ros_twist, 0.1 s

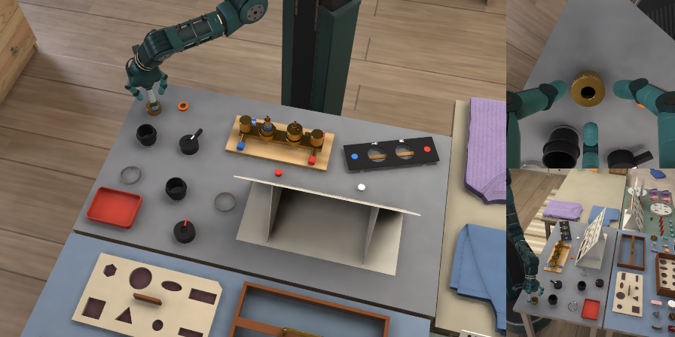R 449 -105 59, 0 0 -100, -66 75 0, 57, tips 0 -37 153, 32 18 153, -32 18 153. Base. Camera 807 928 1321, -30 -43 -85, -79 61 -3

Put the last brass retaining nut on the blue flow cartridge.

twist: {linear: {x: 0.002, y: -0.001, z: -0.004}, angular: {x: 0.00, y: 0.00, z: 0.00}}
gripper: {position: 0.056}
thumb: {thumb_x: 0.000, thumb_y: 0.000, thumb_z: 0.000}
index: {index_x: 0.000, index_y: 0.000, index_z: 0.000}
middle: {middle_x: 0.000, middle_y: 0.000, middle_z: 0.000}
cmd_vel: {linear: {x: 0.000, y: 0.000}, angular: {z: 0.00}}
